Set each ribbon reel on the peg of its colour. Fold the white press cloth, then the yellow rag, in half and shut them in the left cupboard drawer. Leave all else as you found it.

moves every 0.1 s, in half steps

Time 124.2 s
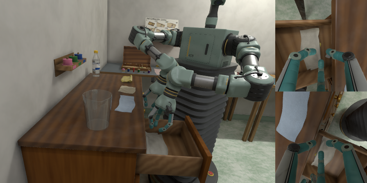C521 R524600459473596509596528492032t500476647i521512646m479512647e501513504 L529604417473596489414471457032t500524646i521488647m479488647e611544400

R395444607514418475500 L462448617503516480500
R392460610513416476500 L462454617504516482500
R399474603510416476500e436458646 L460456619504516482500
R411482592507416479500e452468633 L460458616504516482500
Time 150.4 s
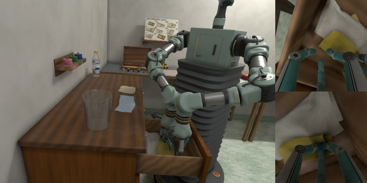C521 R551641440500600500586500551002t500490645i507504645m492505645e528547497 L556631409500600500413500548032t500524646i521488646m480488647e622547401

R523498509i493496496
Rm506497497
hold
Rm505497498
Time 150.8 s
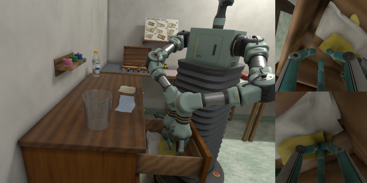C521 R554641441500600500586500551000t500492645i506503645m494503644e528547497 L556631408500600500413500548032t500524646i521488646m480488647e622547401

Rt500503499i495498498m504498498
Ri496498498
R501492504t500502499m503499499 L501486501
R501484504i497499499m502499499 L501466501
R500470503t500501500i498499500m501500500 L504436501499496501500
R500458503t500501500i499500500 L514408503500490506500
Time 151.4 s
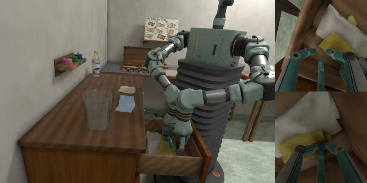C521 R554639441500600500586500551000t500491645i507503645m493504645e527546497 L556627408499600500412500548032t500524646i521488646m480488647e622544400

R500450503t500500501i499500500m500500501 L533396504504474513500
R501446504t500498501i503502501m498502502 L557400503508452523500
R500438503m498501501 L582416503514434531500
R500432503e487448493 L599436503518424535500
